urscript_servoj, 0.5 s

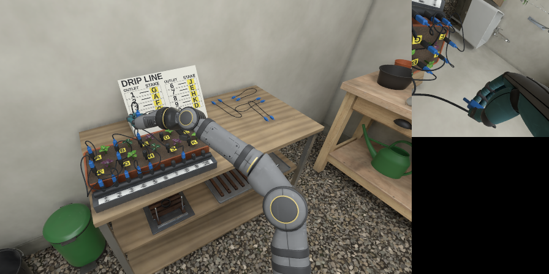R joints 34 42 74 62 -1 28 -123, 679 159 1150, 97 10 -23, -11 99 -1, 8, tips 13 30 104, 17 51 105, 4 50 105. Torso joints 417. Base. Camera 46 201 1544, 71 -32 -63, -40 -91 0
servoj([0.5949, 0.7417, 1.2946, 1.0787, -0.0237, 0.4938, -2.1394])
rq_move(230)
set_thumb([0.013, 0.030, 0.104])
set_index([0.017, 0.051, 0.105])
set_middle([0.004, 0.050, 0.105])
set_torso([0.417])
set_base([0.000, 0.000, 0.0000])

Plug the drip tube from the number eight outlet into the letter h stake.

servoj([0.6030, 0.7381, 1.3002, 1.0853, -0.0210, 0.4925, -2.1400])
rq_move(255)
set_thumb([0.013, 0.044, 0.099])
set_index([0.017, 0.041, 0.101])
set_middle([0.003, 0.044, 0.103])
set_base([0.067, 0.048, 0.0001])
